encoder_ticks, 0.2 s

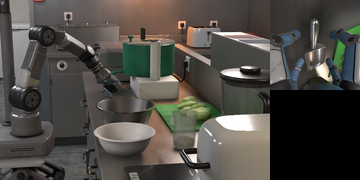R joints -40 15 105 -42 42 114, 428 212 955, 59 -8 -80, 53 -71 46, 73, tips 0 -44 123, 43 0 123, 0 43 123, -43 0 123. Torso joints 119. Camera 211 -1912 1456, 14 96 -23, 99 -15 0
1593,2223,3238,1575,2522,3349,73,0,-44,123,43,0,123,0,43,123,-43,0,123,119

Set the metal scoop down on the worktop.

1575,2166,3229,1614,2584,3307,72,0,-43,123,44,0,123,0,43,123,-43,0,123,119
